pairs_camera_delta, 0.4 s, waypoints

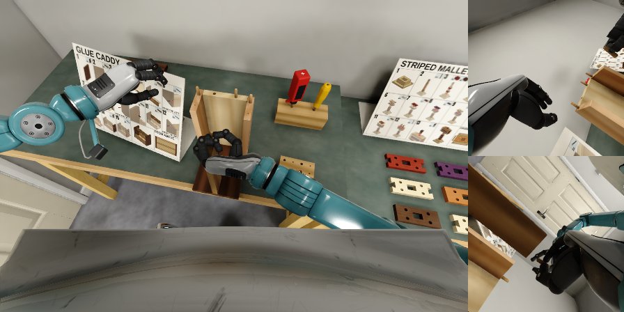R -54 -54 449, -37 -82 43, -93 31 -21, 0, tips 19 36 106, 19 54 108, 7 45 65. L -176 -160 466, 42 -26 87, -62 62 48, 21, tips 15 -29 124, 21 -65 126, 4 -65 126. Base. Head 0 62. Camera 1478, 0 -47 -88

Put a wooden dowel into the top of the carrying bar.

R: position x=-6 y=+2 z=+3 rotation rx=-0.2 ry=+0.1 rz=-0.1 grip=+1 thumb thumb_x=+0 thumb_y=+3 thumb_z=-2 index index_x=+0 index_y=-3 index_z=-2 middle middle_x=+0 middle_y=+0 middle_z=+0 | L: position x=+0 y=+0 z=+0 grip=+1 thumb thumb_x=+0 thumb_y=+0 thumb_z=+0 index index_x=+0 index_y=+0 index_z=+0 middle middle_x=+0 middle_y=+0 middle_z=+0 | base forward=+0 left=+0 turn_left=+0.0
